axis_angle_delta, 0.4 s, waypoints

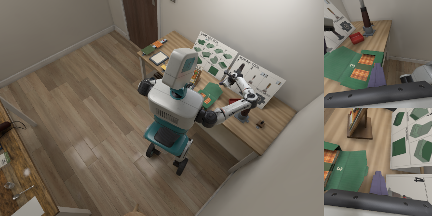R 628 -181 61, 28 40 -87, 94 -27 18, 0. L 357 -88 58, 5 -77 -64, -100 -6 -1, 0. Base. Camera -552 -260 1365, 44 27 -85, 51 -86 -1

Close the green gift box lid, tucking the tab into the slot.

right position: -2.2 0.7 0.7; rotation: 0.54 0.77 -0.34 1.3; gripper: 0.0
left position: -0.1 0.1 -0.3; rotation: 0.83 0.56 -0.06 0.4
base: 0.0 0.0 0.0
